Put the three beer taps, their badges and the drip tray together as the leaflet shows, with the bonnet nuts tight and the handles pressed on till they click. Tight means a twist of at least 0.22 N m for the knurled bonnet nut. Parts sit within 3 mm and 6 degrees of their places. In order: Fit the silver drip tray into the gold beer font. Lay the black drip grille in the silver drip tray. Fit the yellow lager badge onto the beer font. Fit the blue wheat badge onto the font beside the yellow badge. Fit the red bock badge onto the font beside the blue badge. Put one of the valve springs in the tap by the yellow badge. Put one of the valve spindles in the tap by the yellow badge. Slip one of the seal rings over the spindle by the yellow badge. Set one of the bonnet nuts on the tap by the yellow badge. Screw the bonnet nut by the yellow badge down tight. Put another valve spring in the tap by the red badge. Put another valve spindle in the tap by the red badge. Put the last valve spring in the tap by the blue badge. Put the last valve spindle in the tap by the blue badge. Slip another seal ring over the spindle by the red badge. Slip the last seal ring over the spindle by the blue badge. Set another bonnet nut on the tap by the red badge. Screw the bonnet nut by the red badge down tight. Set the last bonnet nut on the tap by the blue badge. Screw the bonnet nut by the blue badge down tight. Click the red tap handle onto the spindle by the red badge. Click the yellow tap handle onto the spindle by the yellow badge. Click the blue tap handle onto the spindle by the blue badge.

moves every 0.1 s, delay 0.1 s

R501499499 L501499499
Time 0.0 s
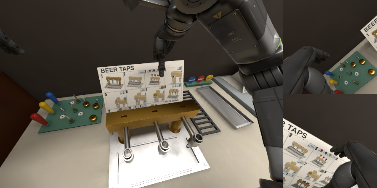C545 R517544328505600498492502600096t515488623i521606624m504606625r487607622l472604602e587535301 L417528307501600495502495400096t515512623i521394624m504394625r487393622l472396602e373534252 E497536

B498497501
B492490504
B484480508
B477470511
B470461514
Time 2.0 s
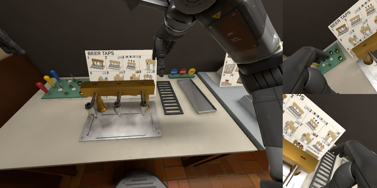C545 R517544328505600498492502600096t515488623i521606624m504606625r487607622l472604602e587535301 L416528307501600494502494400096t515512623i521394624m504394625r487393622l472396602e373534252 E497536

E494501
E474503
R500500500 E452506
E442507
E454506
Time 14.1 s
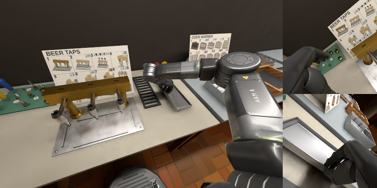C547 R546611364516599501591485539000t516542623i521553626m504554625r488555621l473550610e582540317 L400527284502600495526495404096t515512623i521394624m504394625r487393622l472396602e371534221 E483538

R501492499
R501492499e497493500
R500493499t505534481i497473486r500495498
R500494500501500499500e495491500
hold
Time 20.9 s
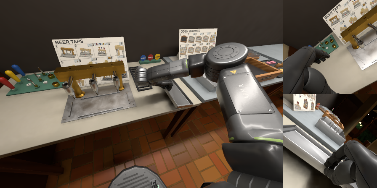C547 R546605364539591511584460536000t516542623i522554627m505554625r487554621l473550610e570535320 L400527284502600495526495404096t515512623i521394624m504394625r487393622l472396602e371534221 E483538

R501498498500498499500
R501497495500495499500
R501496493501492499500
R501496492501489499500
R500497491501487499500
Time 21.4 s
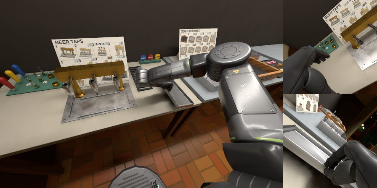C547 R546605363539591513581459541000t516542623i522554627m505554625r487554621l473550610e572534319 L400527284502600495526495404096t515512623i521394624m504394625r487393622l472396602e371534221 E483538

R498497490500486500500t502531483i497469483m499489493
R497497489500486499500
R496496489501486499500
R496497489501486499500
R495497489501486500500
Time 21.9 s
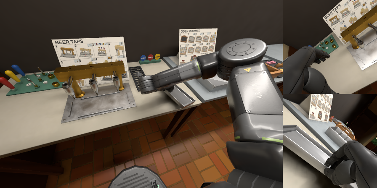C547 R545605359535591522569459559000t515542623i521554627m503554625r487554621l473550610e578531317 L400527284502600495526495404096t515512623i521394624m504394625r487393622l472396602e371534221 E483538

R495497489500486499500
R495497488500486499500
R494497489501486499500
R493497489501486500500
R493498489501485499500
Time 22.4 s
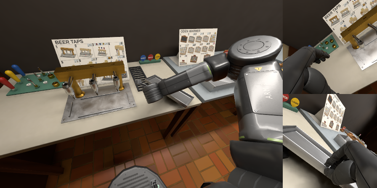C547 R541604354529591530553458574000t515542623i521554627m503554625r487554621l473550610e582529315 L400527284502600495526495404096t515512623i521394624m504394625r487393622l472396602e371534221 E483538

R493498488501485499500
R492497488501486500500
R491497488501486500500
R490498487501486500500
R488498486501486500500
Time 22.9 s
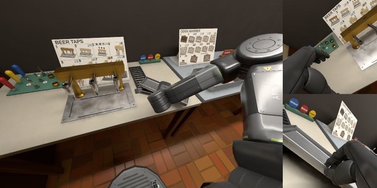C547 R537604349521591537533458584000t515542623i521554627m503554625r487554621l473550610e586527313 L400527284502600495526495404096t515512623i521394624m504394625r487393622l472396602e371534221 E483538

R486498485500486500500
R485498484500485500500
R484498484501485500500
R482498485501485500500
R480498486501486500500e498503502 Le500500501
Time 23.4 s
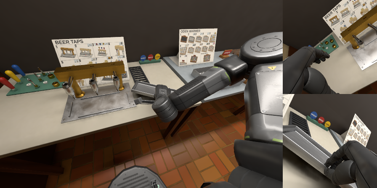C547 R529604342511591541512458590000t515542623i521554627m503554625r487554621l473550610e587526312 L400527284502600495526495404096t515512623i521394624m504394625r487393622l472396602e371534221 E483538

R479498487500486500500t502531484m502489493r501497499e501507502
R478498488501487500500
R475497489501488500500
R470497490501490500500
R467497490501492500500
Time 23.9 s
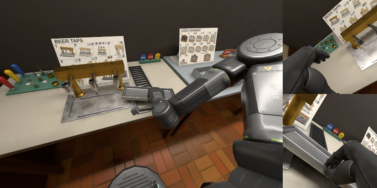C547 R517603335502591542491458590000t515542623i521554627m504554625r488554622l473550610e585527313 L400526284502600495526495404096t515512623i521394624m504394625r487393622l472396602e371533221 E483538

R464499490501493500500
R462499490501493501500
R459499490501493501500
R458498490501493501500
R459498491501493500500
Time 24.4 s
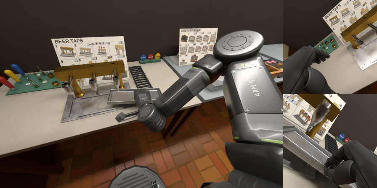C547 R499604331496590542479458588000t515542623i521554627m504554625r488554622l473550610e569528317 L400527284502600495526495404096t515512623i521394624m504394625r487393622l472396602e371533221 E483538

R460498491500493500500
R462498492500494500500
R463499492501495501500
R463499492501496501500
R462499492501496501500
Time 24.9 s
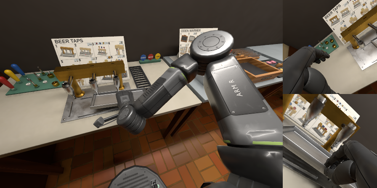C547 R479604327492591541470458586000t515542623i521554626m504554625r488554622l473550610e552529319 L400527284502600495526495404096t515512623i521394624m504394625r487393622l472396602e371533221 E483538

R461498493501496501500
R462499494501496501500
R466499494501496500500
R471498495501497500500
R478498496501498501500
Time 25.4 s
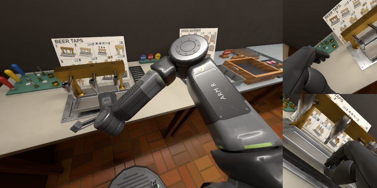C547 R460605324489591541464458584000t515542623i521554626m504554625r488554622l473550610e537532317 L400527284502600495526495404096t515512623i521394624m504394625r487393622l472396602e372533221 E483538

R485498497501498501500
R492498498
hold
hold
hold
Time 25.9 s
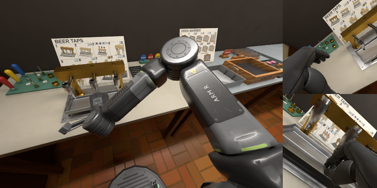C547 R452605323488591541462458582000t515542623i521554626m504554625r488554622l473550610e532533316 L401527284502600495526495404096t515512623i521394624m504394625r487393622l472396602e372533221 E483538

hold
hold
R502497499
hold
R502497499
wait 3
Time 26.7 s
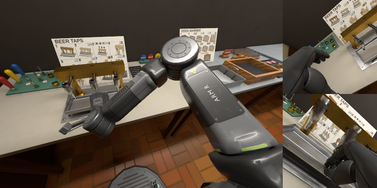C547 R452605323488591541462458582000t515542623i521554626m504554625r488554622l473550610e532533316 L401527284502600495526495404096t515512623i521394624m504394625r487393622l472396602e372533221 E483538

R502499500500501501500
R502500500t502531484i497469482m501488492r500497499
R502502500499501500500
R501502499499501499500
R501503500499501499500
R502503500499501500500
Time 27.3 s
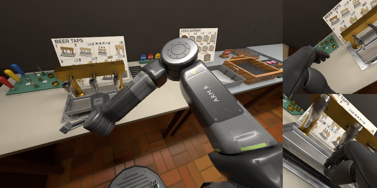C547 R453606323489591539463460584000t515541624i521553626m503554624r488554622l473550610e532534316 L401527284502600495526495404096t515512623i521394624m504394625r487393622l472396602e372533221 E483538

R502502500499501500500
R502501500499500500500
R501500499499500500500
R501500499
hold
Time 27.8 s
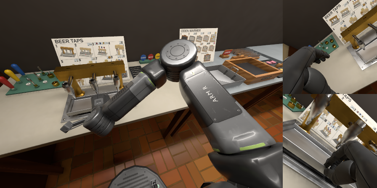C547 R453608323491592537464462585000t515541624i521553626m503554624r488554622l473550610e532535316 L401527284502600495526495404096t515512623i521394624m504394625r487393622l472396602e372533221 E483538

hold
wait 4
R501498499500500500500
R501499499499500500500
R501500500498501500500
R501501500497501499500
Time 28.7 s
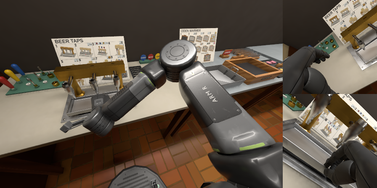C547 R453609323491593536464463586000t515541624i521553626m503554624r488554622l473550610e532535316 L401527284502600495526495404096t515512623i521394624m504394625r487393622l472396602e372533221 E483538

R500501500497501499500
R500501500497500499500
R500501500497500499500
R500501500498501500500
R501501500498501500500
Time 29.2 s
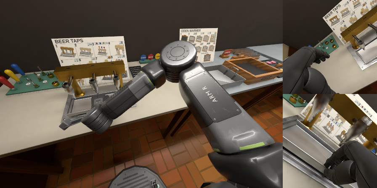C547 R453610323493595530464469588000t515541624i521552626m503553623r488553622l473550610e532535317 L401527284502600495526495404096t515512623i521394624m504394625r487393622l472396602e372533221 E483538

R501501500t503533483i497471484m502490495
R501499500499500500500
R501499500499500500500
hold
R501498500
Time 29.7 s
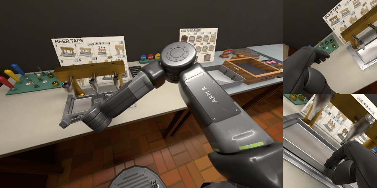C547 R453611323494596528465472589000t515541624i521552626m505553624r488553621l473550610e533536317 L401527284502600495526495404096t515512623i521394624m504394625r487393622l472396602e372533221 E483538

hold
hold
Rt503533482m499492495
hold
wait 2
R501498499500500500500
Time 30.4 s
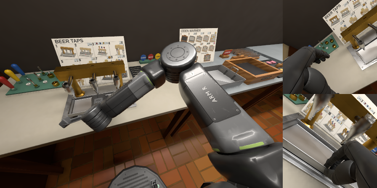C547 R453611323494596527465472589000t515541624i521552626m503553624r488553621l473550610e533536317 L401527284502600495526495404096t515512623i521394624m504394625r487393622l472396602e372533222 E483538

R501499499500501499500
R500500499
R500500499500501499500
R501501499499501499500
R501502499499501498500
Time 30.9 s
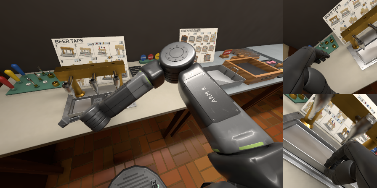C547 R452612323496596527465473590000t514541624i521552626m503553624r488554622l473550610e532536317 L401527284502600495526495404096t515512623i521394624m504394625r487393622l472396602e371533222 E483538

hold
R501498499500500500500
hold
hold
hold
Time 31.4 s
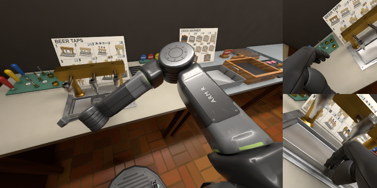C547 R452612323498597526466475591000t514541624i521552626m503553624r488554622l473550610e531536316 L400527284502600495526494404096t515512623i521394624m504394625r487393622l472396602e372533221 E483538

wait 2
R501497499500500500500
R501498499500500499500
hold
R501499499
R501500499
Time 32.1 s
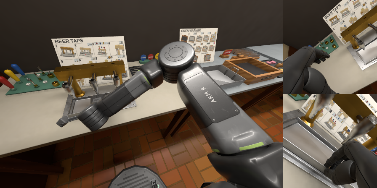C547 R452612323499597526465476591000t514541624i521552626m503553624r488554622l473550610e531536316 L401527284502600495526495404096t515512623i521394624m504394625r487393622l472396602e372533221 E483538

hold
hold
hold
R501499500500500500500t503526488i498477489m501493497r500498499
Rt501509497i499492497m501498499r500499500
Rt500499500i500501500m500501500r500501500l500501500
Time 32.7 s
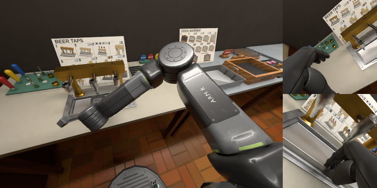C547 R452612323499597526465476591000t515541624i521552626m503553624r488554622l473550610e531536316 L401527284502600495526495404096t515512623i521394624m504394625r487393622l472396602e372533221 E483538

Rt500499500i500501500r500502500l500502500
Rt500499500i500502500m499502500r500502500l500503500
Rt500499500i500502500m500503500r500503500l500503500
Rt500495499i500507499m500506500r500506500l500505500
Rt500492500i500510500m500508501r500508500l500512500
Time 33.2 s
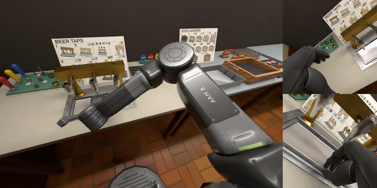C547 R452612323499597526465476591003t514538624i521555626m503556624r488556622l473553609e531536316 L401527284502600495526495404096t515512623i521394624m504394625r487393622l472396602e372533222 E483538

Rt500494500i500508499m500505501
Ri500504500l500508500
Rm501501501
hold
hold
